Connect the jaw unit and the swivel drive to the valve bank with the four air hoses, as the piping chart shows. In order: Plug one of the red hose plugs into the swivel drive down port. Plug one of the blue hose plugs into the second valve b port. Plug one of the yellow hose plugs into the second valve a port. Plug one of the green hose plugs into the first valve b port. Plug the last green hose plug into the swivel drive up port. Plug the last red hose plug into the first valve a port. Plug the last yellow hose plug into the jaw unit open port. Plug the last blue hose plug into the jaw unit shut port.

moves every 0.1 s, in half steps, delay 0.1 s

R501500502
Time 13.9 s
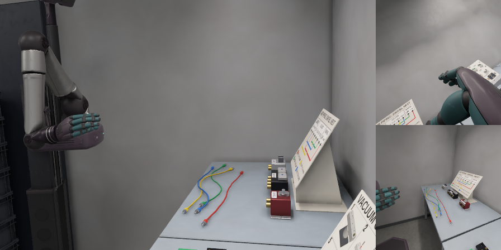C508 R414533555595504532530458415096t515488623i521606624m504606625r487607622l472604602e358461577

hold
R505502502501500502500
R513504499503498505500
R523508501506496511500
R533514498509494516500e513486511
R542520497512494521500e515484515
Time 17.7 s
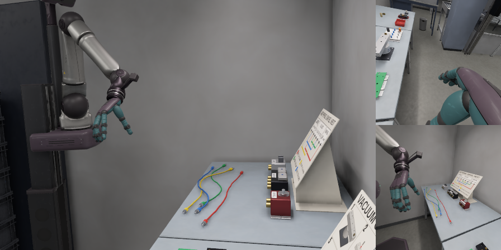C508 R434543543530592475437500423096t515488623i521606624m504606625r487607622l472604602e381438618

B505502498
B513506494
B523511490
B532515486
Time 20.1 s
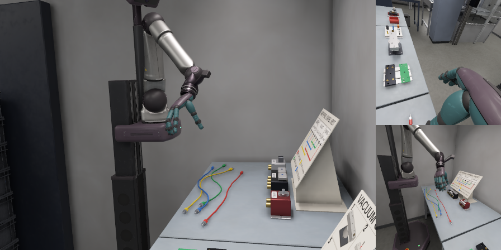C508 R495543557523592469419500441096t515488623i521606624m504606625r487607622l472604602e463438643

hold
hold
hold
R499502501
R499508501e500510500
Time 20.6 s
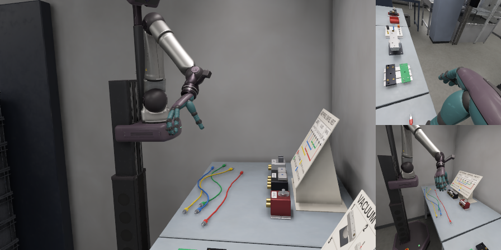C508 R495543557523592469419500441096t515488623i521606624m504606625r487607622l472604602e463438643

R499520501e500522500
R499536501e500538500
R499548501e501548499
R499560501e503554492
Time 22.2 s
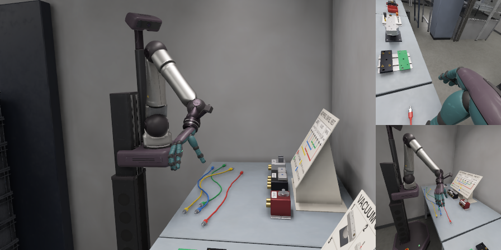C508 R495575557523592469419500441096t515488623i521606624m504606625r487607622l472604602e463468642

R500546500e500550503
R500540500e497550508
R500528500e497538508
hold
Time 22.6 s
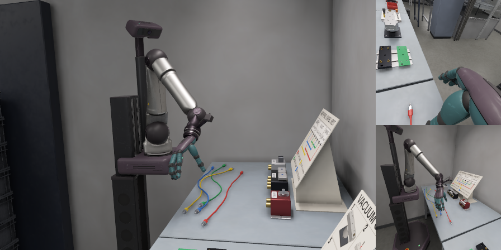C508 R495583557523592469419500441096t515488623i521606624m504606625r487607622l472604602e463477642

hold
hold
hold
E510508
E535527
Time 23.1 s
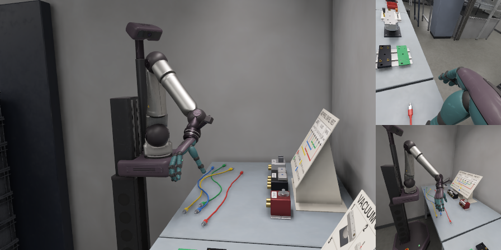C508 R495584557523592469419500441096t515488623i521606624m504606625r487607622l472604602e463479643

R499500501 E565550
E585566
E583565
E559546
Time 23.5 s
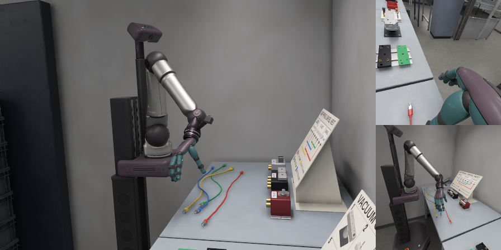C508 R495584557523592469419500441096t515488623i521606624m504606625r487607622l472604602e463479643

hold
hold
hold
hold
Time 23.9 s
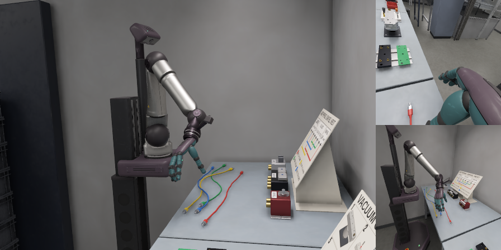C508 R495584557523592469419500441096t515488623i521606624m504606625r487607622l472604602e463479643

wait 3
Ri499500500m500496500
Ri498500500m500476497r500484501l500495502
Ri496500500m501449480r500456492l502471507
Ri495500500m502444456r502437465l506442492
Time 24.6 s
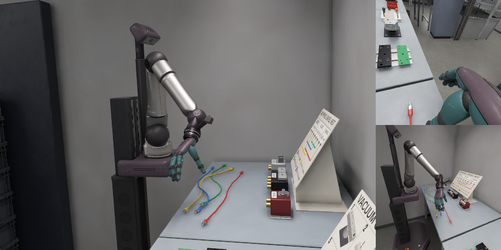C508 R495584557523592469419500441096t515488623i520606624m504591624r487598623l472601604e463480643

Rm502464456r503451448l507441464
Rm501487472r502477456l505465455
Rm501497491r501496479l501492465
Rm500499495l500500488
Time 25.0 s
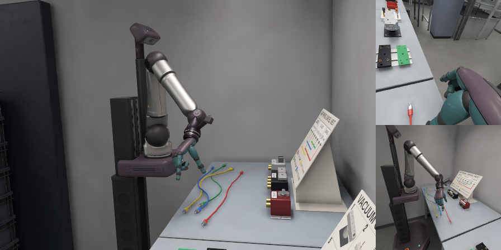C508 R495584557523592469419500441071t515488623i515604624m506544579r490540571l479538569e463480643

Rt500503501i500497501r500501496l501500494
R506512500500510500500t500512501i500488501
R514528497500522500500t500511501l500501498
R523546494503538501500t500512500i500489497
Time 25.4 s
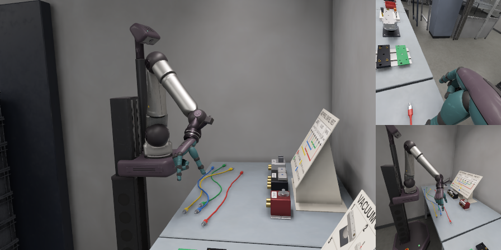C508 R496585557522592468417500444060t515495625i515595626m506544575r490540567l479539560e463480642

R529556492503552501500t500509496i500490489
R531558491504560501500t500511490i501488482
R532558493505564502500t501512483i501490485
R530556494505566502500t500509486i501490492
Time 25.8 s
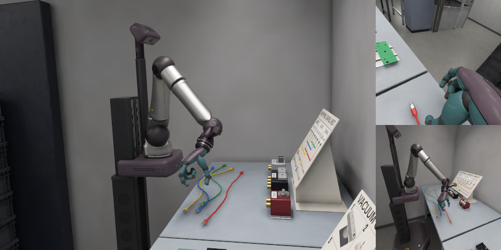C508 R501595555511593465404501472037t516509618i516580612m506544575r490540566l479539560e472486628

R530556494504566501500t501511491i501490498
R530556494504566501500t500511497i500495500
R530558494504564499500t501509499i500496500
R528556495504558499500t500502499i501495499m500500499r500500499l500500499
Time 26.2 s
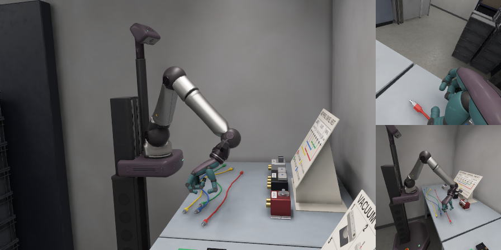C508 R506605554496594466401500512020t517522607i517570608m506544575r490540566l479539560e483498614

R525552493502548499500t499495500i500498500l501500500
R521544495502532499500t500499500
R520538495t500503499i500496499
R512524498500506500500t501513496i502489495m500500497r500500497l500500498
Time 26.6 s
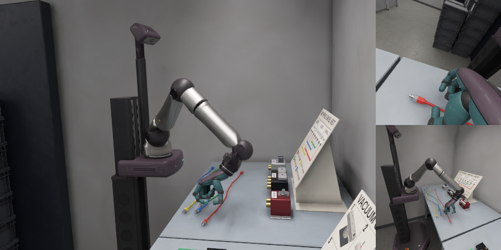C508 R510614553487594470408500538019t516522607i517568608m506544574r490540566l479539560e491510605

Rt500501500i500499500m500500501r500500501l500499500
Rt500499501i499504502r500500501l500500501
R498498501499500498500t500496502m500500502l500500501
hold
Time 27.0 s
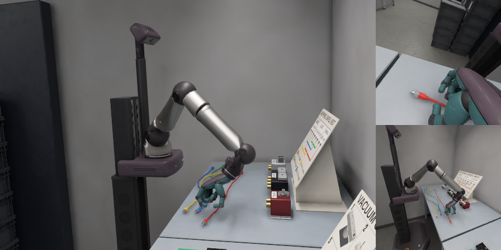C508 R511617552487594470408500540014t517526606i517566607m506543574r490540566l479539560e493514603

hold
R497500499i500501500
R496502495
R493504492500498500500
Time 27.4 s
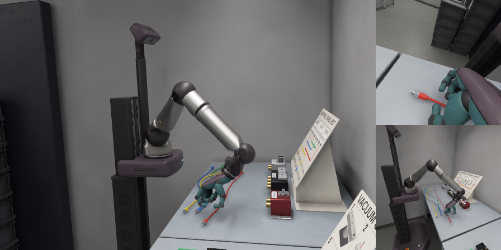C508 R511617552487594470408500540015t517526606i517568608m506543574r490540566l479539560e493513603

R492506490
R492506490500498500500
R493504492500498500500
R493504492
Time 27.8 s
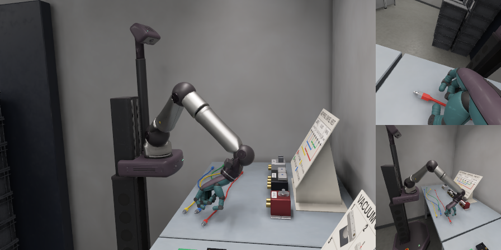C508 R510618550487595470408500539015t517526606i517568608m506543574r490540566l479539560e492514602

R493506492500498500500
R493508492500496500500
R494508494
R494508494
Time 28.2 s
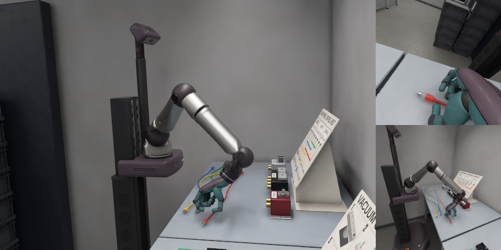C508 R509619548488595470407500537015t517526606i517568608m506543574r490540566l479539560e492515601

R494510494499498498500
R494510494
R494510496500496500500
R495510498
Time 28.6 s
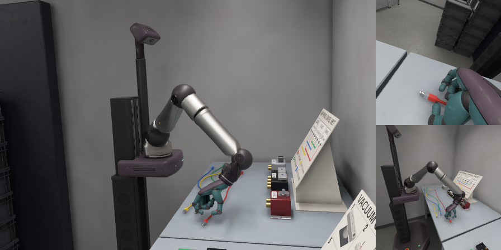C508 R508621547489595470407501536015t517526606i517568608m506543574r490540566l479539560e492516601

R497510497
R497512497
R497512497499498498500
R497512499
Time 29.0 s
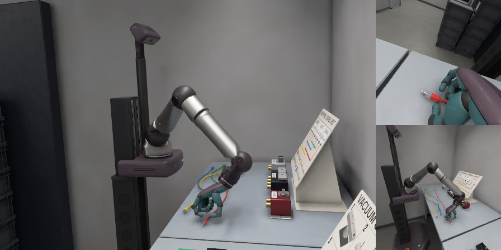C508 R508623546489595470406500535015t517526606i517568608m506543574r490540566l479539560e492518600

R497512499
R497512499
R497512499
R497510499
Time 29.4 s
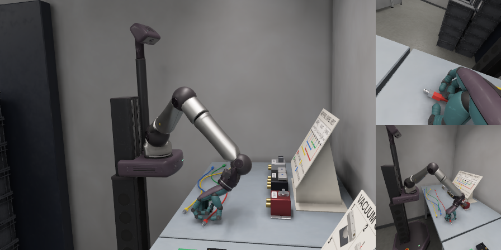C508 R508626546490595469406501534015t517526606i517568608m506543574r490540566l479539560e492519599

R498510501
R498512501
R498512501
R498512501
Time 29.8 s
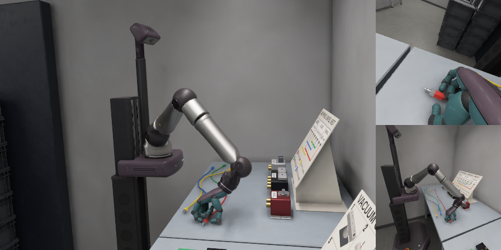C508 R507628545490595469406501534015t517526606i517568608m506543574r490540566l479539560e493520598

R498512501
R499498503
hold
Rt500500501
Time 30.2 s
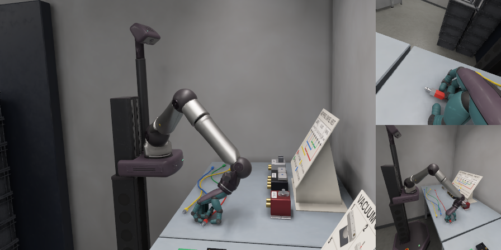C508 R507628545490595469406501534015t517526606i517568608m506543574r490540566l479539560e493521598

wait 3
R498502501
hold
R498504501
hold
hold
R491504499t500505500i500495500
R487504498
R487504498
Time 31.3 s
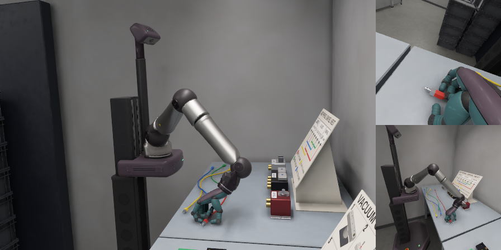C508 R507628545490595469406501534014t517526606i517567608m506543574r490540566l479539560e493521598

Ri500495500
hold
R496504501t500497501i501496501
Ri501496500
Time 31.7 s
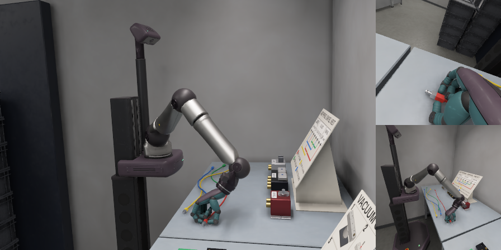C508 R506628545490595469406501534007t517531606i518561607m506543574r490540566l479539560e492520598

Ri501496500
Ri500496500
Rt500504499i500497498r500500499
Rt501512495i501490494m500500497r500500497l500500498
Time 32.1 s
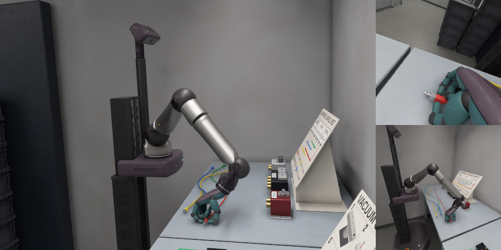C508 R506629545490595469406501534006t517529606i519558607m506543574r490540566l479539560e492520598

R501502502t502520490i503484489l501500497
R501488504t502519490i504483489m500500497r500500497
R506472504t502520490i504481489m500500497r500500497l501501497
R509454507500488500500t502518491i503482490m500500497r500500497
